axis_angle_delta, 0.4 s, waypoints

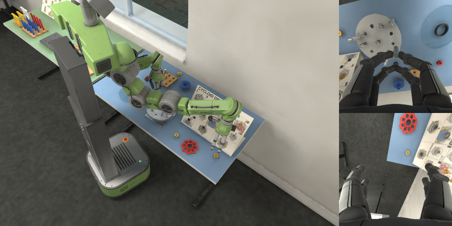R 371 -648 345, 0 0 -100, 87 49 0, 126, tips 18 -74 147, 18 74 147, -18 74 147, -18 -74 147. L 361 -48 213, 1 0 -100, -6 100 0, 7, tips 18 12 146, 18 -11 146, -18 -5 145, -18 4 145. Base. Camera -302 -1072 1462, 38 50 -78, 82 -57 4

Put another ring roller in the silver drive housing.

right position: 0.0 0.0 0.0; rotation: 0.95 -0.27 0.18 0.3
left position: -3.1 -2.0 -5.4; rotation: -0.08 0.88 0.46 0.6; gripper: 0.0; thumb: 0.0 -2.3 -1.3; index: 0.0 3.6 -2.2; middle: 0.0 3.2 -2.1; ring: 0.0 -3.1 -2.2
base: 0.0 0.1 0.0
